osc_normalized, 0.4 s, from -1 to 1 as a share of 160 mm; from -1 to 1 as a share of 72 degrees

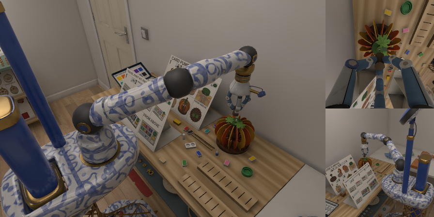R 639 -199 215, 0 1 -100, -93 36 0, 16, tips 0 -16 146, 14 8 146, -14 8 146. Base. Camera -58 -645 821, 45 66 -60, 80 -60 -6

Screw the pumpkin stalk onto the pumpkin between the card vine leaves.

[0.016, -0.023, -0.069, 0.000, 0.005, 0.006, 0.98, 0.000, 0.000, 0.000, 0.000, 0.000, 0.000, 0.000, 0.000, 0.000, 0.000, 0.000, 0.000]
